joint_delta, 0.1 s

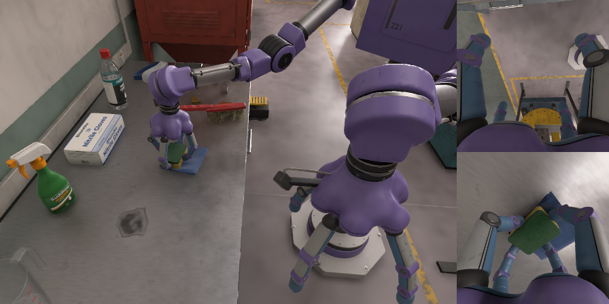R joints 50 11 45 43 -115 -93, 745 -401 32, 3 -5 -100, -55 83 -6, 55, tips 0 -37 179, 55 0 179, 0 38 180, -54 0 179. L joints 74 -6 34 48 -141 141, 787 199 252, -2 8 -100, -13 -99 -8, 195, tips 0 110 179, 110 0 179, 0 -110 179, -110 0 179. Camera 1112 256 702, -51 -54 -67, -73 68 1

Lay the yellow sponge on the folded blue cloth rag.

R499500501500500500502t500492500i505500500m500502499r494500500
